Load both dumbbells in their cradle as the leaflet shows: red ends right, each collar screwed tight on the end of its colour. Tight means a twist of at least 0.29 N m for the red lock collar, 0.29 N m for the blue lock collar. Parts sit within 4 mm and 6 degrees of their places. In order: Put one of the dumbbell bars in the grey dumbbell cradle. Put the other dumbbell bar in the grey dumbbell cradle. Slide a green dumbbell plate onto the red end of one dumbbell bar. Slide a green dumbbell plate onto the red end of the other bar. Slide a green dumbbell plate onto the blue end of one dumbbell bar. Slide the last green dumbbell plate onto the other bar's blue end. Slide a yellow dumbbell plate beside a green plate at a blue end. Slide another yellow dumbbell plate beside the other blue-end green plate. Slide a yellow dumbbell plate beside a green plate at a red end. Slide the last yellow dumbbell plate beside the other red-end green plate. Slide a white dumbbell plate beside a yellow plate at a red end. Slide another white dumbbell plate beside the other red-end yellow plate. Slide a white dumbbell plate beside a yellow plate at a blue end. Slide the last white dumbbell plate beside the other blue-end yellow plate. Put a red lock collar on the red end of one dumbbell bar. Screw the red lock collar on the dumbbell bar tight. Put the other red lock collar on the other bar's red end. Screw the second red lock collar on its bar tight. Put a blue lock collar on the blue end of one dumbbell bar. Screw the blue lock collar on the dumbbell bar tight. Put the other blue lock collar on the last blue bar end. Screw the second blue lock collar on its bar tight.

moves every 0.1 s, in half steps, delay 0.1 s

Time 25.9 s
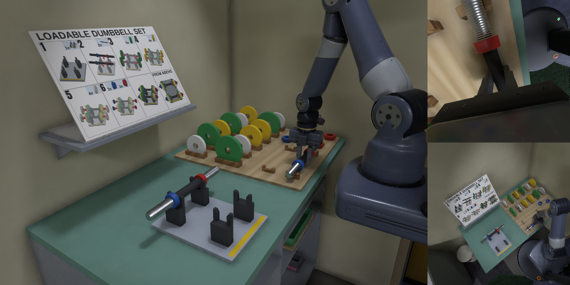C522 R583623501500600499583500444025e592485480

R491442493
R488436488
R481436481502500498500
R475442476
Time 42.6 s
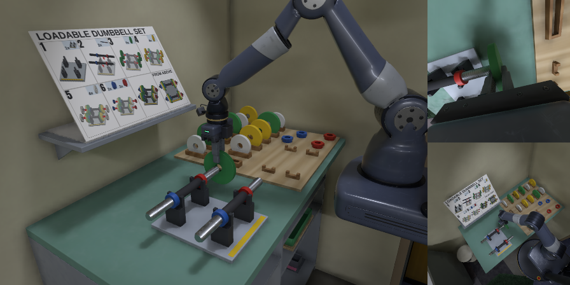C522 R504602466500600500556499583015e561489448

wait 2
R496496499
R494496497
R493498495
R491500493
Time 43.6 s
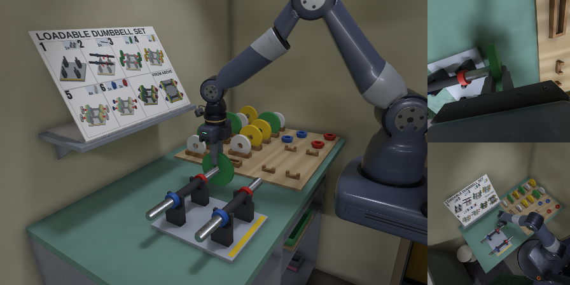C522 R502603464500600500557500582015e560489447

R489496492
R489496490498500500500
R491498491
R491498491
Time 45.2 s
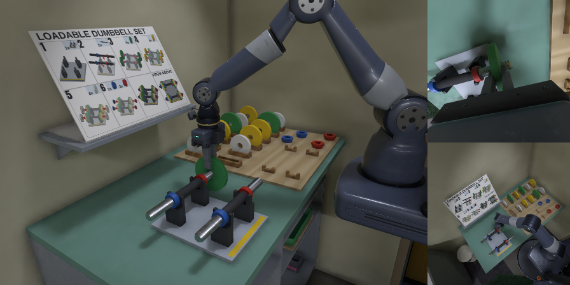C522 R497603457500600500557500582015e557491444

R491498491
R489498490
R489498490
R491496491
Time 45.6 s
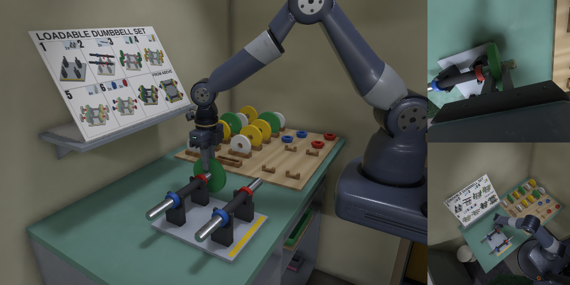C522 R496603455500600500557500582015e556492443

R491496491
R489498490
R489498492
R491498493
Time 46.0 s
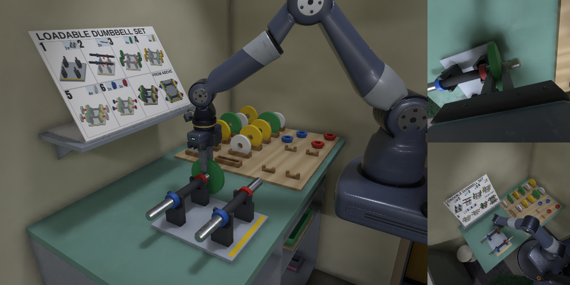C522 R494603453500600500557500582015e556492442

R491498491
R489498490
R489496490
R491496491
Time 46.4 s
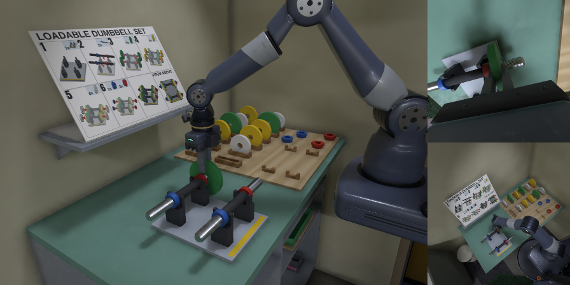C522 R493603451500600500557500582015e555493441

R491496491
R491498493
R491498493
R493498495
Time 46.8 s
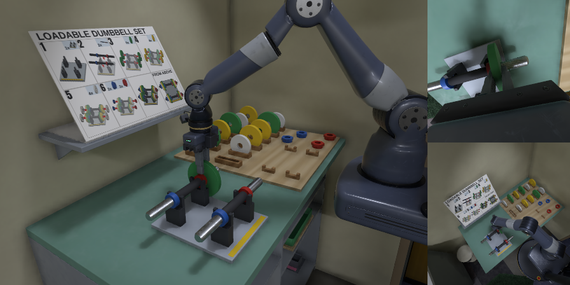C522 R492603449500600500557500582015e554493440

hold
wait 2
R494498497
hold
R493496495
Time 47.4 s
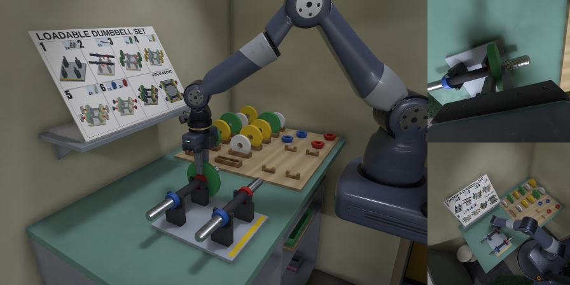C522 R491603448500600500557500582015e554493440

R496498499
hold
hold
hold
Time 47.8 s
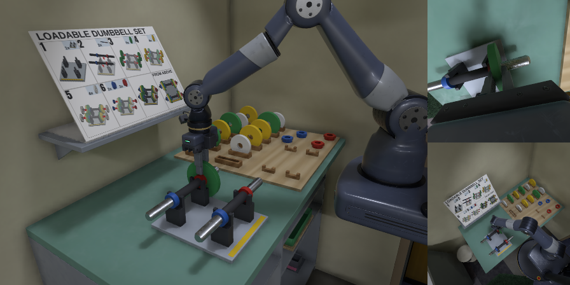C522 R491603448500600500557500582015e554493440

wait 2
R496504501500500500515
R496504501500500500512
R498504500
hold
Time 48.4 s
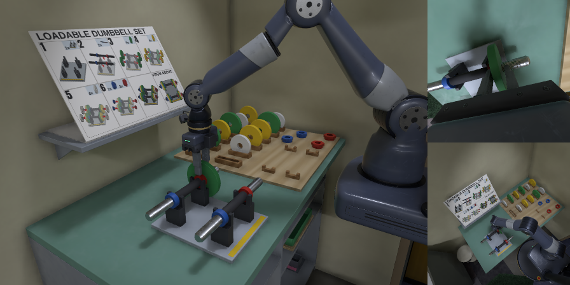C522 R491602449500600500557500582027e554493440

hold
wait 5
R496500499
R498494500500500500504
R496484499
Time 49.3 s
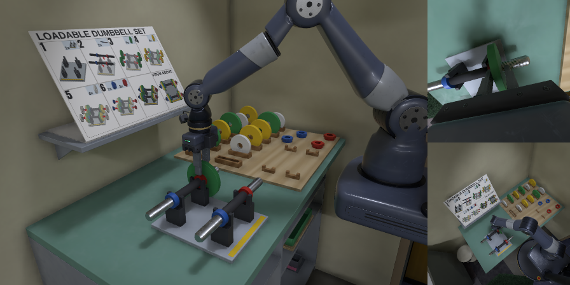C522 R491602448500600500557500582027e554493440

R496476499
R498468502
R501462508
R509464522
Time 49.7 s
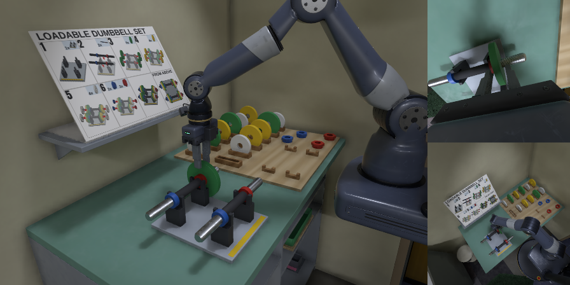C522 R492596449500600500557501582031e557491439

R515472535502500500500
R525482552
R532490568502500502504
R541498579
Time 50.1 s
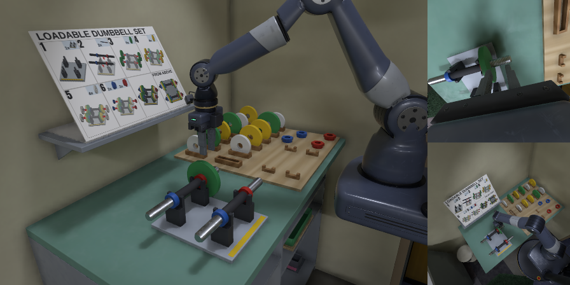C522 R497589458499600500557500582031e562487442

R544500583502500500500
R546500588504500501500
R545500590504498503500
R547502590
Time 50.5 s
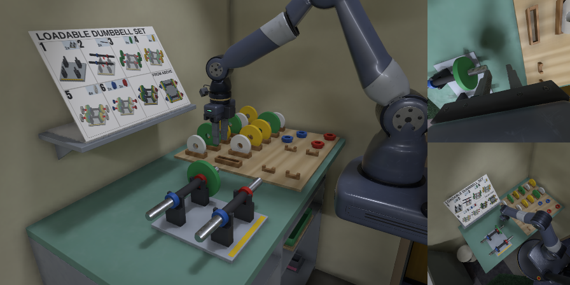C522 R507589477497600502557500582035e569483449

R546500588502500502500
R546502586
R546502588504500501504
R548504588504500501500
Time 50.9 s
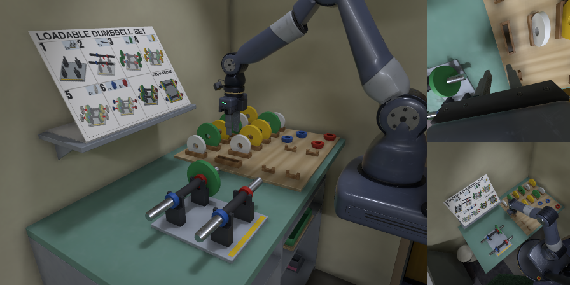C522 R518588496495600502557501582035e575482457

R548504588504500503500
R546504588
R544502587502500500500
R543500589502500502500
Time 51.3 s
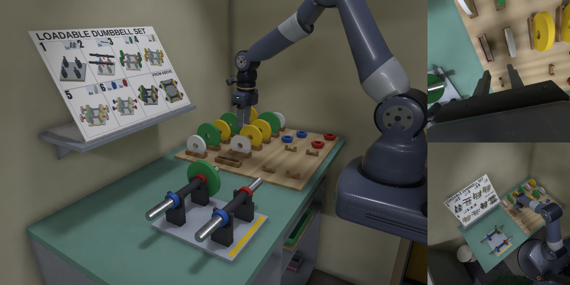C522 R529588515494600504557500582039e580482465

R545500590504500503500
R545500590
R546500588502498500500
R544500587502498502500
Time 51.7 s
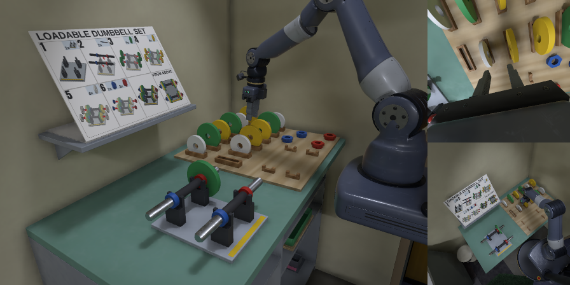C522 R539588535492600505556500583039e584484474

R542502583504500503500
R540502583
R541504581502500500504
R537504576
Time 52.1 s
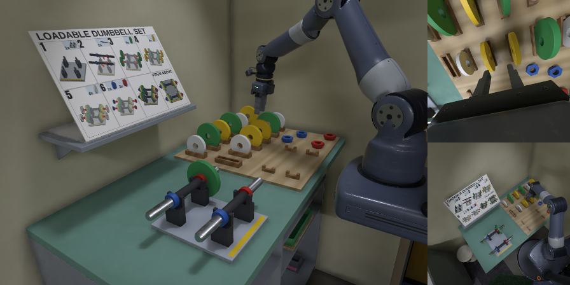C522 R549588553490599507556500583039e588489483

R536504572
R534504570500500500497
R532506569
R531510565
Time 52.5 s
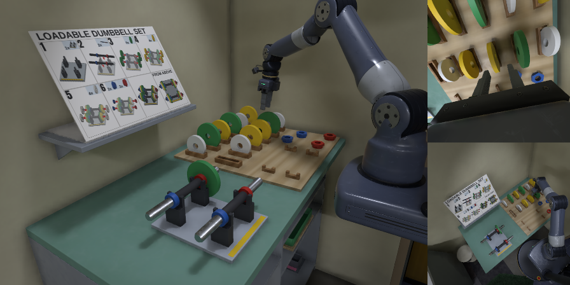C522 R557588569490599506556500583040e591495492

R528512559
R521516550
R514522541
R506524525
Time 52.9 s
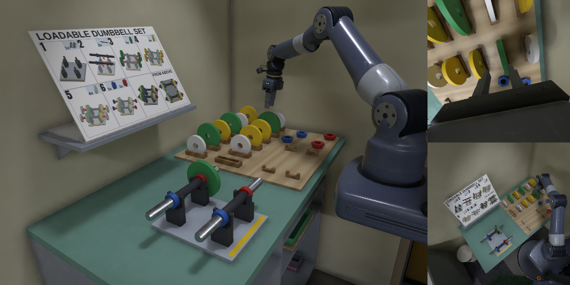C522 R563590580490599506556501583040e593504501

R500522514
R497518506
R497514504
hold
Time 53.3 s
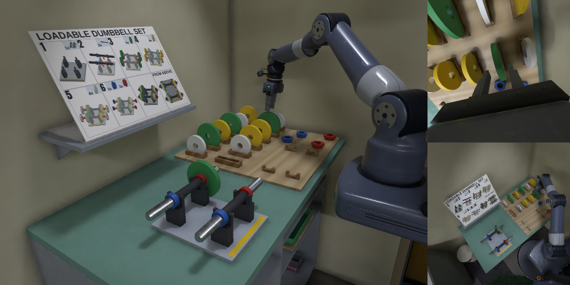C522 R564594584490599506556500583040e593508504

R496504499
hold
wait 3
R496506499
R496508499500500498503
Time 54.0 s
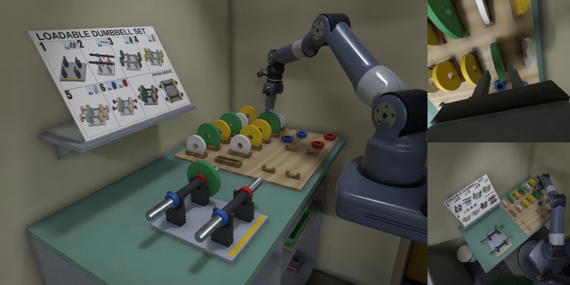C522 R564595584490599507556500583040e593509504

R496512499
R496516501500502500492
R496522501
R496526501500500500492
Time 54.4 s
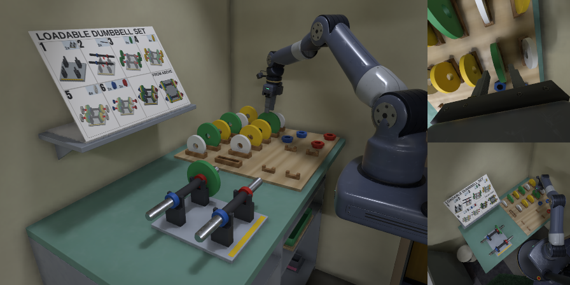C522 R564597584490599507556500583040e593510505

R494528501
R494528501
R494524501
R496520501
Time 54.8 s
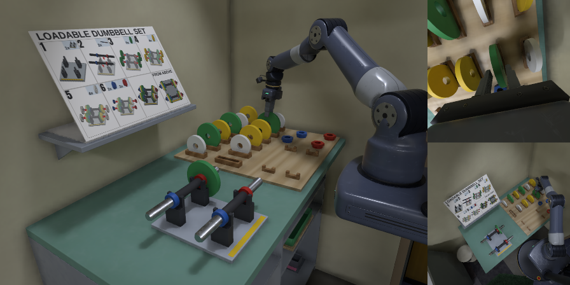C522 R563601584490599506556500583032e592512506

R496516501
R496510499500500500503
R496506499
R498504500500500500495
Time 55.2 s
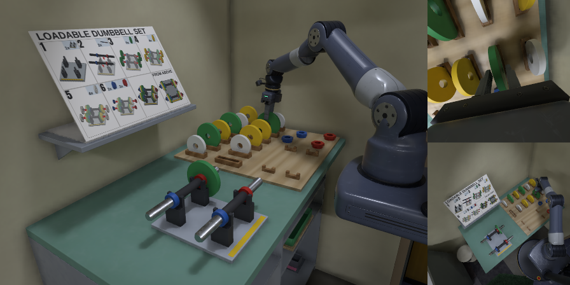C522 R563605585490599507556500583035e592514507

R498502500500500500465
hold
hold
hold
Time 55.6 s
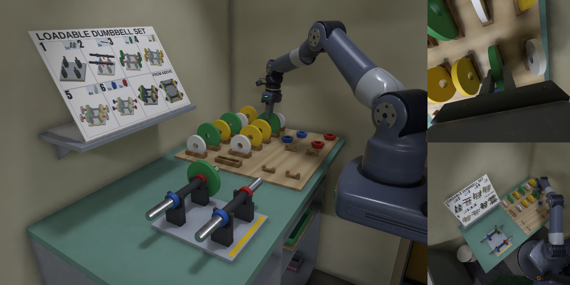C522 R563605585490599507556500583016e592514507

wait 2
R498500500
R498498500
R498490500
R498482500
R498472500
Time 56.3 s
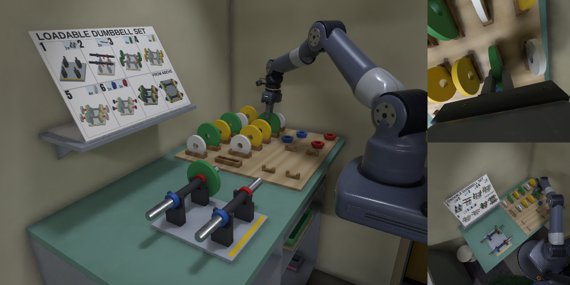C522 R563605585490599506556500583015e592514507

R496466499
R498460498
R505462493
R515470482
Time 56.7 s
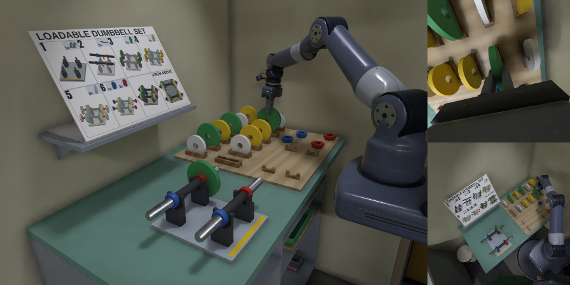C522 R563598584490599507556500583015e592511505

R524476473
R534480465500502498500
R541484458
R546486450
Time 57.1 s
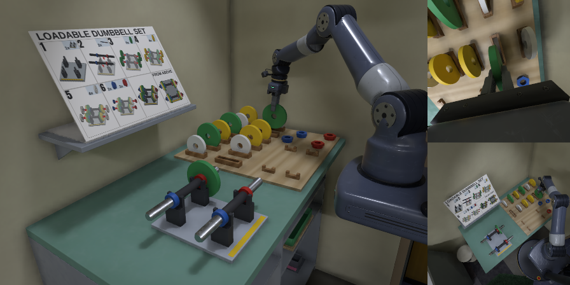C522 R570594578491599507557500582015e596503501

R548488447
R549488445
R545488444
R533488442
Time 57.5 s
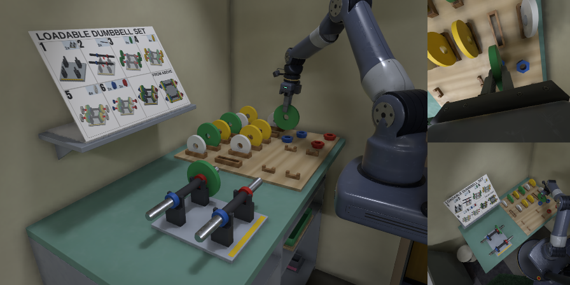C522 R581592567490599507557499582015e601492493

R522490436
R506492430500500500500
R491494422
R474496417
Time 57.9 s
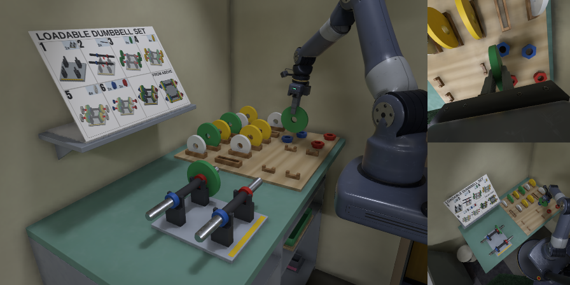C522 R585591555490599507557499582015e605484483

R464496414
R459498411
R458498413
R458498413
